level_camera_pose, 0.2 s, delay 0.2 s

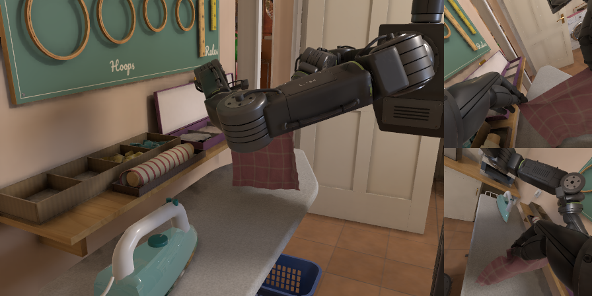R 184 259 1028, 0 98 -20, -87 -10 -48, 0, tips 12 38 104, 17 45 106, 2 39 106, -11 38 103, -25 42 93. L 34 259 1102, 26 94 22, -5 24 -97, 0, tips 11 -47 102, 21 -38 104, 4 -47 109, -11 -38 102, -23 -40 92. Base. Camera 1366, 0 30 95, 100 0 0
R546565507500598480413490452000t500500500i500500500m500500500r500500500l500500500 L508565525526594522495524403000t500500500i500500500m500500500r500500500l500500500 B500500500

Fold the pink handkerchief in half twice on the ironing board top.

R545566507500598480413490452000t503521489i500483492m502494496l502497499 L509566525526594522496524403000t504486494i495509495m500515493
